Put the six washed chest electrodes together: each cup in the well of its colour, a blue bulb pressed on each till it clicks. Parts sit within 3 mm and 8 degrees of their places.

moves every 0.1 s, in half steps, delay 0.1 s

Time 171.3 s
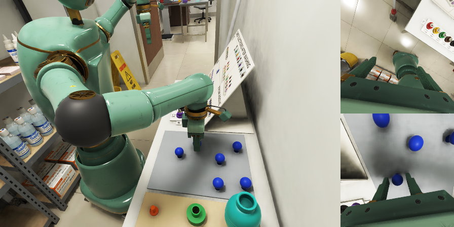C537 R510616357499600500481500402045e460542308 L465561495500600500511500401110e431519557

hold
R500498500
R500498500501500498472
hold
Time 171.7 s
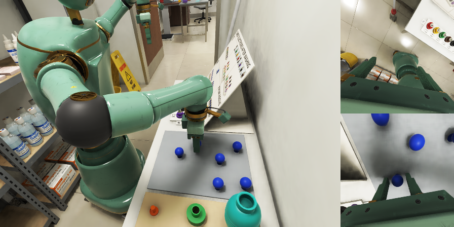C537 R510617357500600500481500402045e460542308 L465561495500600500511500401110e431519557

hold
hold
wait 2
R499476502
R498454506
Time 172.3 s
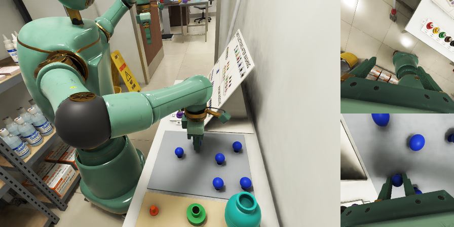C537 R510617357500600500481500402028e460542308 L465561495500600500511500401110e431519557

R499442519
R499442536
R498456560e531472529
R497474579e545474544
